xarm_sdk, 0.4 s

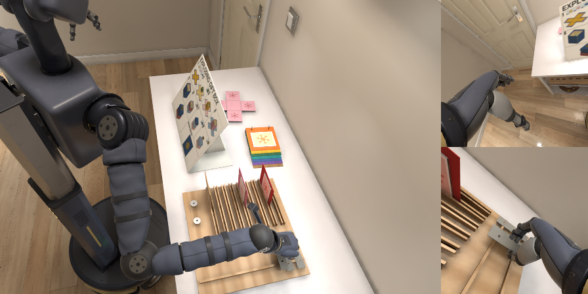R 253 -689 60, 1 0 -100, 84 -55 1, 22, tips 15 28 124, 24 66 125, 7 65 125, -11 43 56, -22 41 51. L 317 374 342, 0 0 -100, -100 0 0, 96, tips 15 12 123, 21 -106 124, 4 -106 125, -13 -107 122, -28 -104 102. Base. Camera -168 -729 1002, 50 38 -78, 66 -75 6
right.set_servo_cartesian([253.2, -688.9, 59.6, 179.6, -0.1, 56.6])
right.set_gripper_position(195)
right.move_thumb(14.9, 28.3, 124.2)
right.move_index(23.8, 65.8, 125.2)
right.move_middle(6.6, 64.9, 125.4)
right.move_ring(-10.5, 43.1, 55.6)
right.move_little(-21.8, 41.0, 50.8)
left.set_servo_cartesian([316.8, 374.1, 342.3, -180.0, 0.0, -90.0])
left.set_gripper_position(850)
left.move_thumb(15.0, 12.0, 123.1)
left.move_index(21.1, -105.6, 124.2)
left.move_middle(4.0, -106.2, 125.3)
left.move_ring(-12.6, -106.9, 121.5)
left.move_little(-28.1, -104.4, 102.2)
base.move(0.0, 0.0, 0.0)

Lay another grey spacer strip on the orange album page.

right.set_servo_cartesian([302.0, -707.3, 91.6, 179.6, -0.1, 66.1])
right.set_gripper_position(65)
right.move_thumb(15.6, 36.6, 122.0)
right.move_index(22.8, 61.8, 124.3)
right.move_middle(6.3, 60.9, 124.3)
right.move_ring(-10.8, 43.5, 55.4)
right.move_little(-21.3, 40.9, 50.7)
left.set_servo_cartesian([316.8, 374.1, 342.2, -180.0, 0.0, -90.0])
base.move(0.0, -0.1, 0.0)
